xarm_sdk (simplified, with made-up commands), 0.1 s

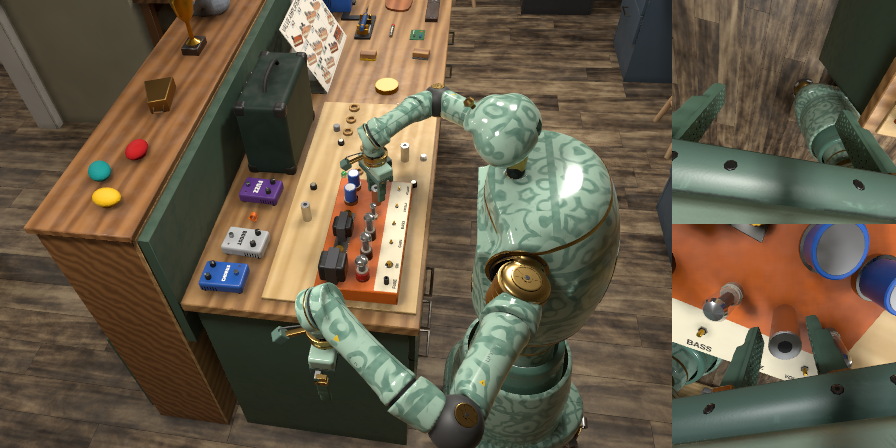R 437 -239 912, 0 0 -100, 63 -78 0, 43. L 440 400 1043, 0 0 -100, 0 -100 0, 110. Base. Camera 245 950 2079, 18 -66 -73, -98 -18 -8
right.set_servo_cartesian([437.2, -239.3, 912.3, -179.9, 0.1, 38.8])
right.set_gripper_position(334)
left.set_servo_cartesian([439.6, 399.6, 1042.9, 180.0, 0.0, 0.1])
left.set_gripper_position(850)
base.move(0.0, 0.0, 0.0)

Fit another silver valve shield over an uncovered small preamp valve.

right.set_servo_cartesian([437.4, -239.9, 916.0, -180.0, 0.1, 38.8])
left.set_servo_cartesian([439.7, 399.4, 1042.8, 180.0, 0.1, 0.1])
base.move(0.0, 0.1, 0.0)
